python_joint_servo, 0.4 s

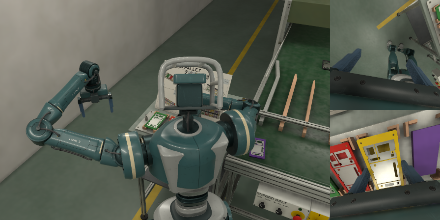R joints 65 40 -71 106 -108 98 104, 435 -161 54, 0 -1 -100, -67 -74 1, 75. L joints 132 67 -98 113 -61 111 -129, 343 304 331, -1 0 -100, 0 -100 0, 110. Torso joints 456. Base. Camera -735 284 1121, 77 -20 -60, -26 -96 -1
right.servo_j([1.134, 0.697, -1.245, 1.858, -1.888, 1.704, 1.820])
right.gripper.move(0.075)
left.servo_j([2.311, 1.171, -1.718, 1.980, -1.069, 1.940, -2.257])
left.gripper.move(0.110)
torso.move(0.456)
base.move(0.000, 0.000, 0.000)

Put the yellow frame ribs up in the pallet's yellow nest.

right.servo_j([1.120, 0.698, -1.253, 1.850, -1.904, 1.687, 1.813])
right.gripper.move(0.065)
